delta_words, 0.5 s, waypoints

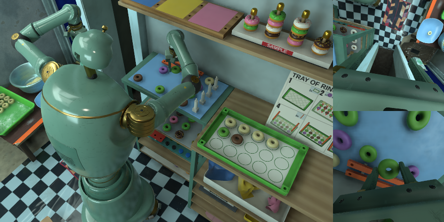R 19 1025 1146, 0 100 0, -100 0 -3, 53. L -503 936 1258, 0 100 0, -83 0 56, 110. Base. Camera 1105, -3 77 64, 100 3 0

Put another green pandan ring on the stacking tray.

R right 107 up 55 near 153 tipaway 0 close 6 L right 0 B500500500
